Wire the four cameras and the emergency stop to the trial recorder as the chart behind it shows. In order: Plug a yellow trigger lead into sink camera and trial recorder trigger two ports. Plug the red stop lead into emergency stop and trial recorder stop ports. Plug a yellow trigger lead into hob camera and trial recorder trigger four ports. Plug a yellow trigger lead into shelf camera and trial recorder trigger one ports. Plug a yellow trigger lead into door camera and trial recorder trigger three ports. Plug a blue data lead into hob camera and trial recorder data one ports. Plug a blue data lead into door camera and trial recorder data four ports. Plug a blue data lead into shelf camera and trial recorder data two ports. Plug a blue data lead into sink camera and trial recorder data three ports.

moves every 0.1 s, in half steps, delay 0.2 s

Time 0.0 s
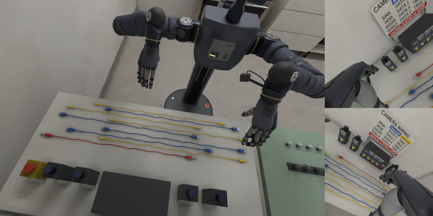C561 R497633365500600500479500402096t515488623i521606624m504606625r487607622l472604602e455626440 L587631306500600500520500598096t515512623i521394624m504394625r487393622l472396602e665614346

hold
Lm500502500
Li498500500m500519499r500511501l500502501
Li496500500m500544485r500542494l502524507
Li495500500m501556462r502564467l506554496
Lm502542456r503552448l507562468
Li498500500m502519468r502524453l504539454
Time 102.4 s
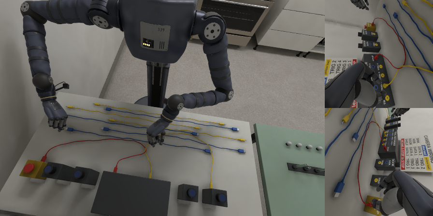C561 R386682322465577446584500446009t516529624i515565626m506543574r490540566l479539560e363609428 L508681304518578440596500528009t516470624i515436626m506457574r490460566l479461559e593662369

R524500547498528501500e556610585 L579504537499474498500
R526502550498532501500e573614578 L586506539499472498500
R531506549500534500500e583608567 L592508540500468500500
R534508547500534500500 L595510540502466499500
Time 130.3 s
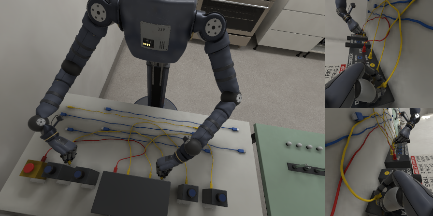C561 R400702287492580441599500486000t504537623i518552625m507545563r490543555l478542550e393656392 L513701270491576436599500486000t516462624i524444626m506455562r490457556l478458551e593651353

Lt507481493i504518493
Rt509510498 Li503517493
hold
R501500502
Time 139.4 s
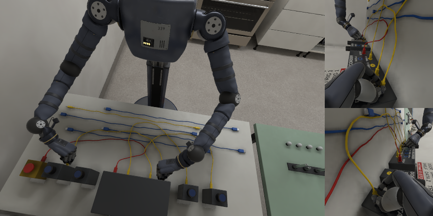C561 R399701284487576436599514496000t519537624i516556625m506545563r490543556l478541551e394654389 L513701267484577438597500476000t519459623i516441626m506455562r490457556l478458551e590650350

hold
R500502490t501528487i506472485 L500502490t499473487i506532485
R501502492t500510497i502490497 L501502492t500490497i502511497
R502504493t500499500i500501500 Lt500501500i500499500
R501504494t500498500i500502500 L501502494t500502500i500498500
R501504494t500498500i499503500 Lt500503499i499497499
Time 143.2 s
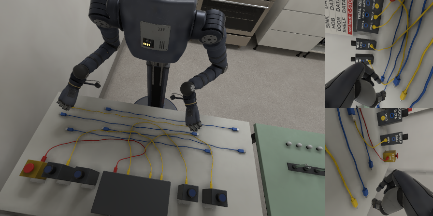C561 R379695359435576502498501400009t515530624i515564626m507543574r490540566l479539559e434667457 L561695333562577483527500596010t515471624i515436626m507457574r490460566l479460559e594666421

R495534514e491492515 L510536510500492500500
R498520507500502500500e487492510 L504522505
Re494496502
R500502500
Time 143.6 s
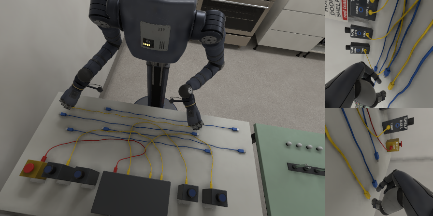C561 R377703364436576509486500401009t515530624i515564626m507543574r490540566l479539559e434666460 L564703337564577491515500599010t515471624i515436626m507457574r490460566l479460559e592666425

hold
R500502500 L500502500t500501500i500501500
R498512501502500499500e487498503 L500512500t500496499i501506498m500500499r500500499
R496524501e475494504 L500524500500498500500t500499500i500501500m499500500r500500499
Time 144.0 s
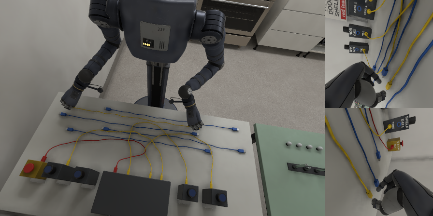C561 R378703364436576509486500401009t515530624i515564626m507543574r490540566l479539559e434666460 L564703337564577490515500599010t515471624i515436626m507457574r490460566l479460559e592666425

R497530500e486496501 L499528498t500496499i500505499m500500499
R500528500 L499524498t501492498i501508498m500500497r500500497l500500498
R503516500 L500516500t501486496i502514495
R501506502 Lt499503501i499495501m500500501r500500501l500501501
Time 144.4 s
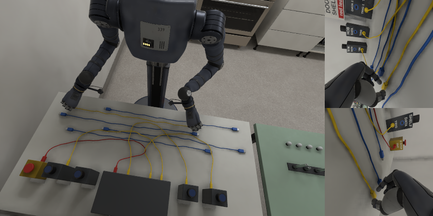C561 R377708364436577509486500401009t515530624i515564626m507543574r490540566l479539559e431665460 L564707337564577491514500599006t515469624i516438625m506457574r490460566l479460559e591666425

L500502503500500500500i499493502r500500502l500500501
Rt501499500 L500502500t500506502i499492502l500500502
Li499493502
Rt501505500i501495500 Lt500496500i500501501
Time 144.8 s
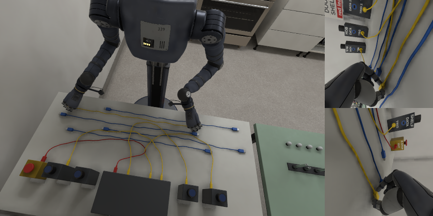C561 R377709364436576509486500401009t514530624i515564625m507543574r490540566l479539559e432665460 L564709337564577491514500599005t515468624i516440625m507457574r490460565l479461559e591666425

Rt501504500 Lt500494500i500503500
Rt501505500i501494500 Li501505500
Rt500504500i501493499 Lt501495500i501506500
Rt500504500i501492499 Lt501496500i501506500
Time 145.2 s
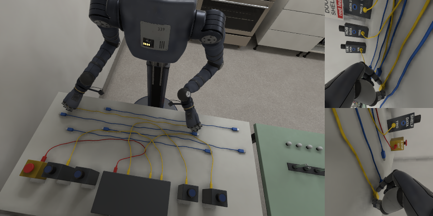C561 R377709364436576508486499401006t515532624i515563626m507543574r490540566l479539559e432665460 L564709337564577490514500599004t515467624i515439626m506457574r490460566l479461560e591666425

Rt500504500i501492499 Lt501499500i501503499
Rt500504500i501492499 Lt501493497i502509496m500500499r500500499l500500499
Rt500501500i501495499 Lt501487495i502515494m500500497r500500497l501500497
Rt501507497i502489496m500500499r500500499l500500499 Lt501484494i503517493
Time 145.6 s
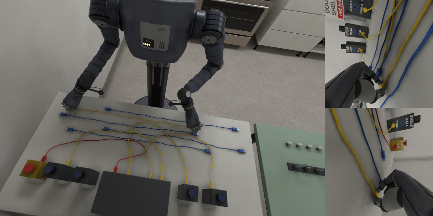C561 R377709364436576508486499401001t515536625i515560627m507543574r490540566l479539559e432665460 L564709337564577490514501599001t515464625i516441626m506457574r490460566l479461560e591666425

Rt502513495i503484494m500500497r500500497l500500497 Lt501485495i503516494m500500497r500500497
Rt502515494i504481493l501500497 Lm500500497r500500497l501500498
Ri503482493m500500497r500500497 Lt502486495m500500497l500500498
Rm500500497r500500497l501501498 Lm500500497r500500497l500500498
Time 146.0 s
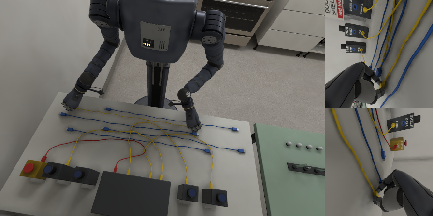C561 R377709364436576508486499401000t515538624i516559626m507543572r490540564l478539557e432665460 L564709336564576490514501599000t515463624i516442625m507457571r490460562l479461557e591666425

Rm500500497l500500498 Lm500500497r500500497l500500498
Rm500500497r500500497l500500498
R500500503t502516494i504480492m500500497r500500497l500500498 L500498503t502484494i503518493m500500497r500499498l500499498
R500480500m500500497l500501498 L499478498i503519493m500500497r500499498l500499498
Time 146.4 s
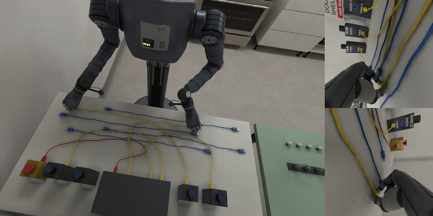C561 R377709364436576508486499401000t515538624i516558626m507544569r491540561l479540555e432665460 L564709337564576490514501599000t515463624i516442625m507456567r490460559l479461554e591666425

R502452493m500500497r499501498l500501498 L494450492i503518493
R508424484500498500500t501513496i500483494m500500497r499501498l500501498 L485424484500504500500t501490497i502512496m500499498r500499499l500499498
R514410476500492500500t502508498i498489496m500501498 L476412478500510500500t501493498i501508497
R521406466502486499500t503507498i499490496r500501499l500501499 L465408471500516500500r499499499l500499499e487520447
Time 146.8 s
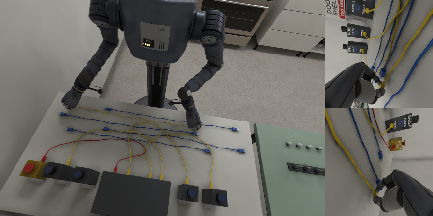C561 R378702363436577509486500401000t514538624i520558626m507544565r490541558l479541552e429665459 L563701336564577490515500599000t515463624i516442626m507456564r490459557l478460552e590667423

R528408458502480499500i501491497m500501499r500502499 L456412466502520499500r499499499e478522433
R536414452500476500500t503511497i502490497 L448416462502524499500r499498499e470524425
R540420447500472500500 L441422460500526500500e462522418
R546426442500468500500t501510497i501491497 L437430458500530500500e458518413
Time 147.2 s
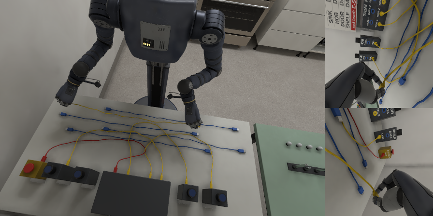C561 R383681355436577501499500400000t516536624i516557626m507545563r490542556l478542551e416664453 L555682329562576482527500596000t515463624i516442625m507455563r490458556l478458551e586672409

R551434438500466500500i501490496 L431438457500532500500e457512412
R551444435500466500500t501509497 L429446454500534500500
R551454435502464499500t502511496i502488496 L429454454500536500500
R549464436500462497500t502513495i502487495 L430462456501538502500t502491497i502510497
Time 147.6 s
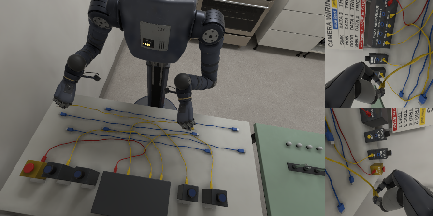C561 R392667343436576488519500402000t516537624i516558626m507545563r490543556l478542551e406665442 L542668320557576470546500589000t515463624i516442625m507455563r490457556l478458551e579675395

R546474439499462498500t502515495i502485495 L431472457500538503500t502489496i502512496
R546482442499462498500t502516494i503483493 L435480459498536501500t501487495i502514495
R544488443499462498500t502518493i503481492 L438488462500536500500t501486495i502515494
R543498444499462498500 L441496463501538502500t502484494i503517493
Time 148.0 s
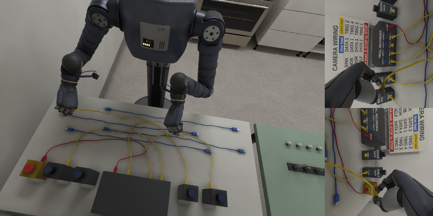C561 R403659329442576471546501411000t516537624i516558626m507545563r490543556l478542551e396662426 L526660310547576456569500573000t515463624i516442626m507455563r490457556l478458551e571674379

R540506447499462498500 L442504461500538503500t502483494i503518493
R538512448499464498500 L446510463500538503500
R536518449499464498500 L449516466500538503500
R533524451499462498500e497494470 L453524466501536502500
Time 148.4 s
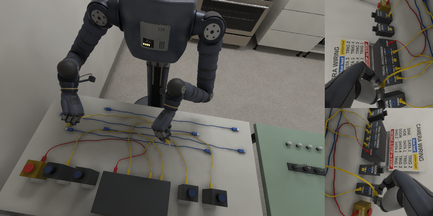C561 R414658315454576455571501430000t516537624i516557626m507545563r490543556l478542551e391659413 L511658299531576443588500548000t515463624i516443625m507455563r490457556l478458551e569670368

R530532451499462498500 L456534466500536500500
R529542452499462498500 L457542468500538503500
R527550456499462498500 L461552469500538503500
R524562459499462498500 L464562470501536502500
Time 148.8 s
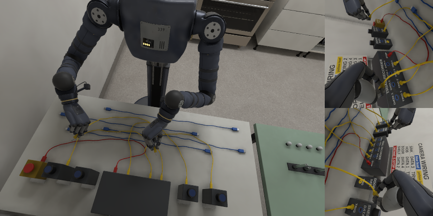C561 R422664304469577444588501452000t516537624i516557626m507545563r490543556l478542551e390657406 L499664292514576437598499521000t515463624i516443625m507455563r490457556l478458551e571667363

R522574460499464498500 L468574469501536502500
R518586461500470497500e524512472 L472588471498532501500
R515594463502476499500e531518471 L478598472498524501500
R511594469 L485598474501512502500
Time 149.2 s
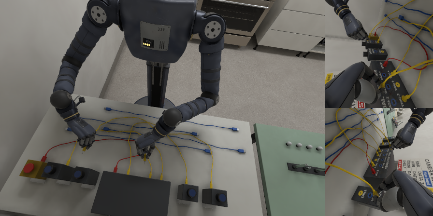C561 R427676295484576438597501475000t516537624i516557626m507545563r490543556l478542551e391657402 L491675286498577436600499497000t515463624i516443625m507455563r490457556l478458551e573665360

R505586474 L490588477
R501566482 L495570484e481508508
R499542488497500500500 L499546488
R501518494t501517494i503482494 L501522494i503517493
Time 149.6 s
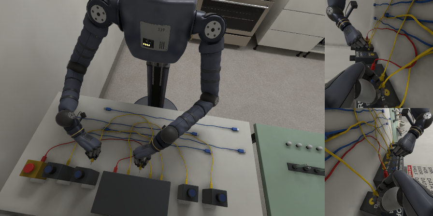C561 R430696288491577437599500486000t516537624i516557626m507545563r490543556l478542551e398661396 L487695280491577436599500486000t515463624i516443625m507455563r490457556l478458551e571665359

Rt501511496i502488496 Lt502489496i502511496
R500498500t501508497i502491497 Lt502493498i501508498
L500500500
R499500498 L499500498
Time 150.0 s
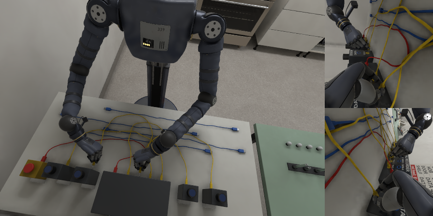C561 R430702286491576436599500486000t515537624i516558626m507545563r490543556l478542551e400662395 L487701278491577436599500486000t515463624i516443625m507455563r490457556l478458551e569666360

R498496494i501492498 L498498494
R498494491 L498498491
R498496491 L498500491
R499500493 L499502493
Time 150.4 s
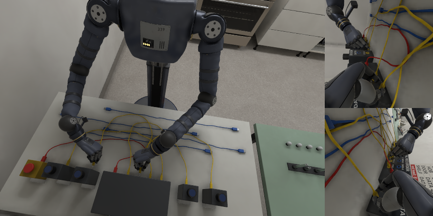C561 R429701285491576436599500486000t516537624i516558626m507545563r490543556l478542551e400661394 L487701277491577436599500486000t515464624i516442626m507455563r490457556l478458551e569665359

R499500493 L499500493
R499500493 L498498491
R498500491 L498498491
R497500492 L498500491
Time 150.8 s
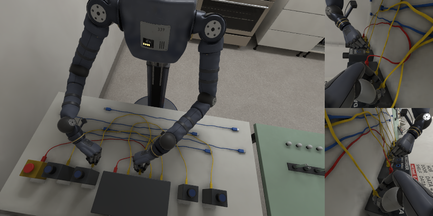C561 R429701284491576436599500486000t516537624i516558626m507545563r490543556l478542551e400661393 L486701276491577436599500486000t515464624i516442626m507455563r490457556l478458551e568665358

Rt501508498i501490497m500500501 Lt500492498m500500501r500500501
R499500496t501509498i501488496 Lt500490497i501510496
Rt501511497i501487495 Lt500489496i502511495
Rt501514496i502486495 Lt501487495i502513495m500500499r500500499
